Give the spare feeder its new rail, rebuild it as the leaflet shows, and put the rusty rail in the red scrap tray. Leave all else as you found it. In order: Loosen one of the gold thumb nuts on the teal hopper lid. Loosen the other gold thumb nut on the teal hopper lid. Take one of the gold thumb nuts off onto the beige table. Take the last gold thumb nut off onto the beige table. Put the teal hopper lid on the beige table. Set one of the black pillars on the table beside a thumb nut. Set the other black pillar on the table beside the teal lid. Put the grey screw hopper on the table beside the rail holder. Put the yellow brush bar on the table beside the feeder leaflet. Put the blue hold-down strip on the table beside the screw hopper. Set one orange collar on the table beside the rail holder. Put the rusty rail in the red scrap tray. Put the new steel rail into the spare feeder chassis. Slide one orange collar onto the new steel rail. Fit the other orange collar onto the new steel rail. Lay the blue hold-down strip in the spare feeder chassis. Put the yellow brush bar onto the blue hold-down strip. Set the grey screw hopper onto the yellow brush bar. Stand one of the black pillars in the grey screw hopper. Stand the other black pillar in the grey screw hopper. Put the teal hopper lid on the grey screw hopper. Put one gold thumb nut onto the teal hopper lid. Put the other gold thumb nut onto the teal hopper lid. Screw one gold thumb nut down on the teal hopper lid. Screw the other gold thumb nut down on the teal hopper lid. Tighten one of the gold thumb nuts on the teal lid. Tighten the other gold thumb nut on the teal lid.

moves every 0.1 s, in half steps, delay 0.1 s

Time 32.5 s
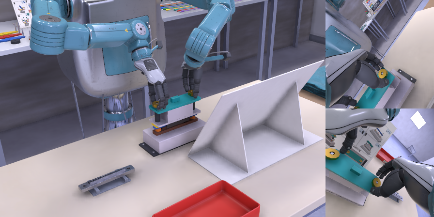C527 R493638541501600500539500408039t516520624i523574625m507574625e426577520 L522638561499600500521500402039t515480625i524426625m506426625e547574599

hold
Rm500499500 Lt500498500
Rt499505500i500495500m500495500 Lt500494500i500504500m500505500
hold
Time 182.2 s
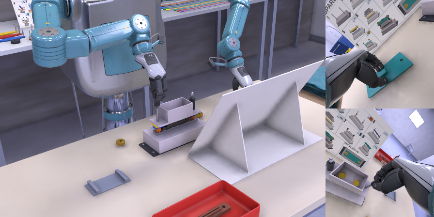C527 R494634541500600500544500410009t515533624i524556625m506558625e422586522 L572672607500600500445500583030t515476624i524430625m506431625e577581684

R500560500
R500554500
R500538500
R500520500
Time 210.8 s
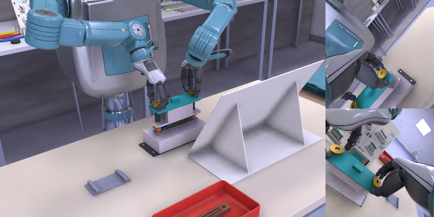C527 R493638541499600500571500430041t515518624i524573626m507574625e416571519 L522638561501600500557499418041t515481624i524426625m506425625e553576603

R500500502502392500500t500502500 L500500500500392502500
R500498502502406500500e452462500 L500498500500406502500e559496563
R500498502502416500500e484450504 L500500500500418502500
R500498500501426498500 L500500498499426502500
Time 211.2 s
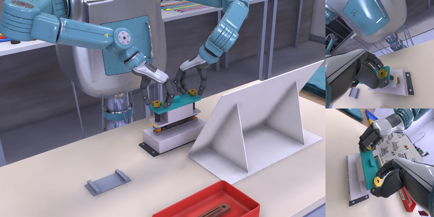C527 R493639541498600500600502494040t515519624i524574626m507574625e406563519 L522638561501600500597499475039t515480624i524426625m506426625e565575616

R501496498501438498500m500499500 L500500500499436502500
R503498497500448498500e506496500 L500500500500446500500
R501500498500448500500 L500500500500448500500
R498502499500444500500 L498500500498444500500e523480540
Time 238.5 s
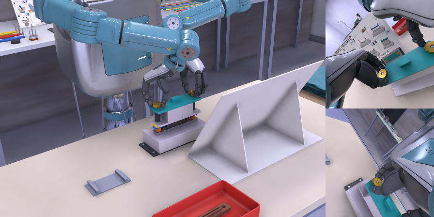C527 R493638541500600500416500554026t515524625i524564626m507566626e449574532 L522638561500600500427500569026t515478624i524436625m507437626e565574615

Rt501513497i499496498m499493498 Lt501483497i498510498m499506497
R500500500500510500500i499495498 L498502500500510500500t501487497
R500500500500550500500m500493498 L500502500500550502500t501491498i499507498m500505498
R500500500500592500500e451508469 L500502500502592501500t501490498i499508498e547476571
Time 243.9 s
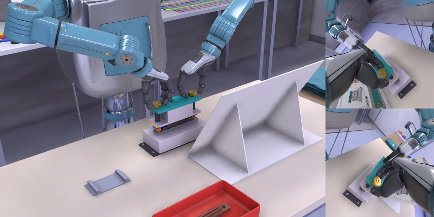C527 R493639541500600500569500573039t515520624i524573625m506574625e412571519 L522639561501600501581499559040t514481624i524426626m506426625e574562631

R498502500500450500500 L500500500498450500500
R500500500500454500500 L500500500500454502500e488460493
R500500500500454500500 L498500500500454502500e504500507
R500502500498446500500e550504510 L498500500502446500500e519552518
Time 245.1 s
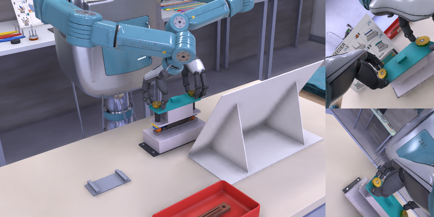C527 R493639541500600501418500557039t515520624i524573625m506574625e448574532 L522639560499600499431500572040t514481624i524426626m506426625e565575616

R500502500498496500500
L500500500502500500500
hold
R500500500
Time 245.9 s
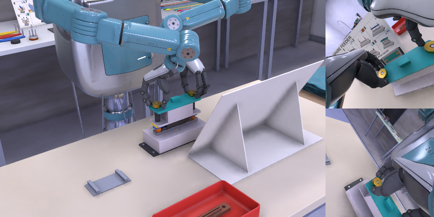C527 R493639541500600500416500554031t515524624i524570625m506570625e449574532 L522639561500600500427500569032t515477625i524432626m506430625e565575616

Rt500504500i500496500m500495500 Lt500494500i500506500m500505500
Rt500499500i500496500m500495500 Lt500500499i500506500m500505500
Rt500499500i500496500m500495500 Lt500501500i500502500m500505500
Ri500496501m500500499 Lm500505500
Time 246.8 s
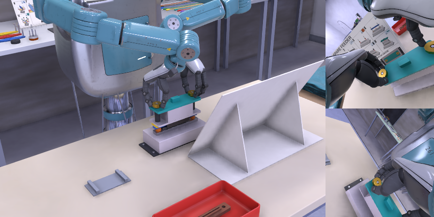C527 R493639541500600500416500554025t515525624i524563626m506566625e449574532 L522639561500600500427500569023t515475625i524437626m507437625e565575616

R500500500500546500500t501514497i499493498m500493498 L500502500500546500500t502479494i498513496m499510496e525482533
R502500501500588498500 L500502500500588500500m500510496
R502500501500608498500t502514497i498493498m499492498e430504462 L498500500500608502500e549472580
R502500500502610500500t502516496i498492497m499491497 L499502502502612501500
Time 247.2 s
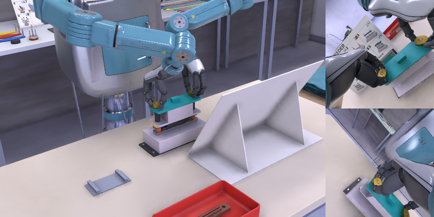C527 R493639541500600499446501584023t515527624i524563626m507565625e440575527 L522639560500600500462500593022t515474624i525437626m506438625e572570627

R502498500502600500500t502517495i498491497e417498465 L499502502500602502500
R502500500502588500500t502518495i498490497m500490496 L499502502500590502500e506452523
R502500500500578500500 L499502504500578502500
R502498500500566498500t501517495e443488486 L499502504500566502500
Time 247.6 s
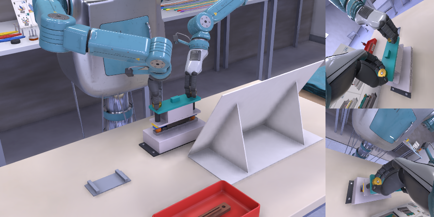C527 R493639541499600500514500599022t516527624i524564625m506565625e424575521 L522639560501600500533499594022t515474624i525437626m506437625e574561633

R501498498500556498500 L500502502500556500500e494478491
R501498498501552498500 L502502501500550500500e501520496
R501498498500552498500 L500502502500552500500
R501500498500562500500 L500502502502562500500
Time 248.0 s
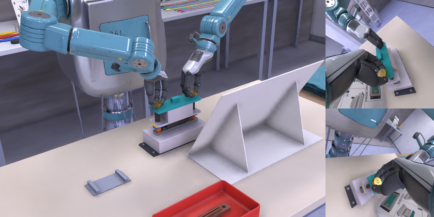C527 R493639541500600500553500585022t516527624i524563626m506565625e414572519 L522639560500600500568500573022t515474624i525437626m506437625e574563633

R503500497500574500500e463448499 L500500502502576500500
R501500496498578499500 L500500502500580502500
R501498496498566499500 L500500502500566502500
R501498496500550498500e511434512 L500500502500552500500
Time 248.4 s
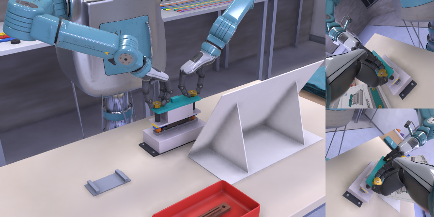C527 R493639541500600499589501546022t516527624i524564626m506565625e408560519 L522639561500600500596500529022t515474624i525437626m506437625e572573627

R501500496500544500500e516438513 L500500502500546500500
R500500498500542500500e506470507 L500500502500544500500
R500500498500544500500e486518495 L500500502502544500500
R500500498500560502500t500515495i499492497m500491496 L502500501501560498500
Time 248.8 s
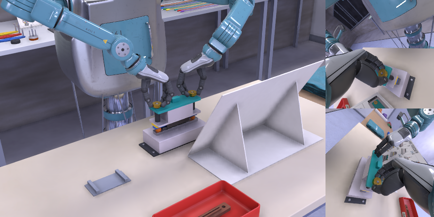C527 R493639542500600500599500516022t515527624i524563626m506565625e409555520 L522639561499600500600501496022t515474624i525437626m506437625e568575620

R499500496498580500500t500512497i499493498m500492497e478592487 L502500501500578498500e456502441
R501500496498594500500t501513497m500491497 L502500501500592498500
R499500494500606498500t503516496i498492498m499490496 L502500501500604498500
R499500496500612500500t504518495i498491497m499489496e576534507 L502500501500610498500t499480494i497514495e432494437
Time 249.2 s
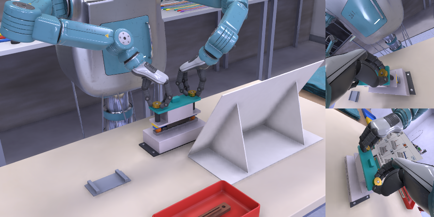C527 R493639541499600501590501457022t513527624i525563625m507564625e410570519 L521639561499600500580500440022t517474624i525437626m506438625e557577607

R500500500500614500500t505513497i498493498m499493497 L505500503500612498500
R500500500498592500500e589508518 L504500501501592498500m500507497
R500498500498550500500t507515496i498492498m500492497 L504500501501550498500
R500498500t508517495i497491497 L506500500
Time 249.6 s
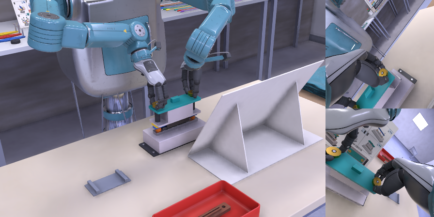C527 R493639541500600500540500408021t511527624i525563626m506563624e426573521 L521639561500600500522500402021t518474624i525437626m505439625e547575599

Rt508519495i498490497m500492497 Lt496480494
hold
Rt509518495
Rt507515496i498492497m499494497 Lt496484495i498512496m501505498
Rt503506499i499497499m500498499 Lt498494499i499505499m500502499
Rt500499500i500501500m500501500 Lt500501500i500499500m500499500
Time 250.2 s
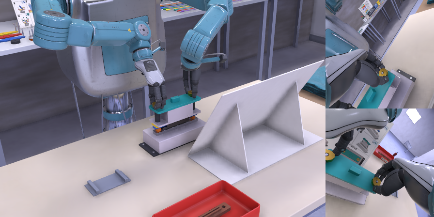C527 R493639541500600500538500407022t511527624i525564625m506563624e426573521 L521639561500600500519500402022t518474624i525437626m506439625e546575599

Ri500501500 Lt500501500m500499500
Rt501498500i500502500m500502500 Lt500502500i500498500m500499500
Rt501498500i500502500m500502500 Lt500502500i500498500m500499500
R500498500t501495500i500506500m500505500 L502498500t500505500i500494500m500495500
R500476500t503490500i499511500m500511500 L502472501t499509500i499488499m500487499
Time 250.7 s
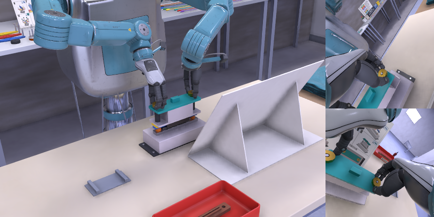C527 R493639541500600500538500407027t511524624i525566626m506566625e426573521 L522639561500600500519500402027t518477625i525434626m505435626e547575599

R497450497t503486500i499515499m500516500 L503442503t498513500i499484499m501479499e509462504
R478440487t503485501i499516500m500517501 L515438511500492500500t498516500i499483500m501481500
R456444472500498500500t502491500 L525452518500484500500t498510500i500489500m501489500
R440462460500496502500e414472487 L527472518500474502500t499504500
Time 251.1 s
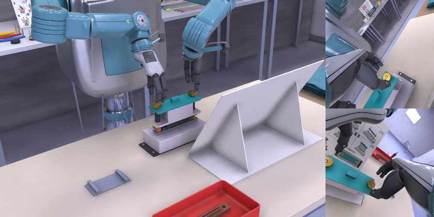C527 R490629539500600500538500407059t514509625i524583625m507583625e419567520 L524629563501600500523500403061t516492625i524416626m506415625e551568602

R430478452499496502500m500502500e401482490 L524486514500468502500
R425488449498496500500e394488498 L527494518500464500500
R426492451500496500500 L533496523500464500500
R436492459500496500500 L537496526500464500500
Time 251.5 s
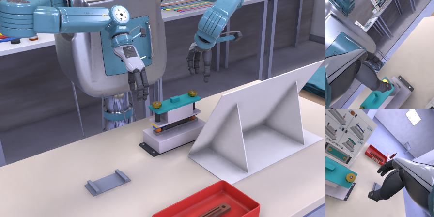C527 R475624529500600499541499409064t515507624i524586626m507587626e397564519 L530625567500600500545500411065t515493625i524413626m506413625e560568610

R450494467 L540494527502464500500
R472496480 L540494527502464500500e537494548
R490498492 L537496526500464500500e535494549
L539496525500464500500e532492552
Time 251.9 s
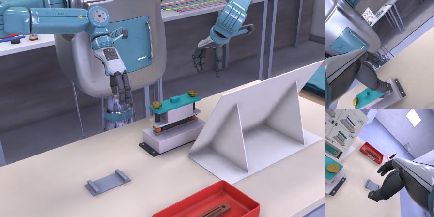C527 R466623523501600500542499409064t515507624i524587626m507587626e386565521 L538624572501600500568500426065t515493625i524413626m506413625e568567620

L539496525500464502500
L537496526500464500500
L536496526500466500500
L524496514500478500500
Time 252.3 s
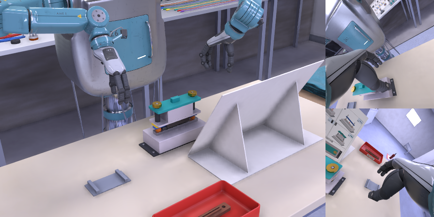C527 R466623523500600500542500409064t515507624i524587626m507587626e386564521 L547623578500600500585500447065t515493625i524413626m506413625e574566631

L510498506
hold
hold
hold
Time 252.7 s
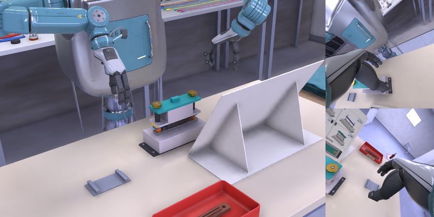C527 R466623523500600500542499409064t515507624i524587626m507587626e386564521 L549623579500600500588500453065t515493625i524413626m506413625e575566633

hold
hold
hold
hold
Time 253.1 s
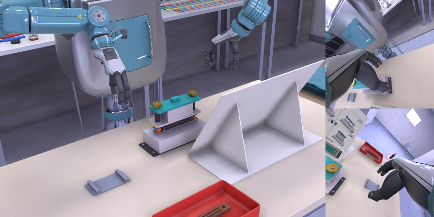C527 R466623523500600500542499409064t515507624i524587626m507587626e386564521 L549623579500600500588500453065t515493625i524413626m506413625e575566633

hold
hold
hold
hold
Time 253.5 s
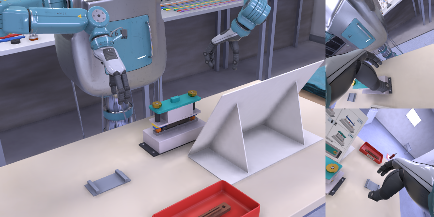C527 R466623523500600499542499409064t515507624i524587626m507587626e386564521 L549623579500600500588500453065t515493625i524413626m506413625e575566633

done
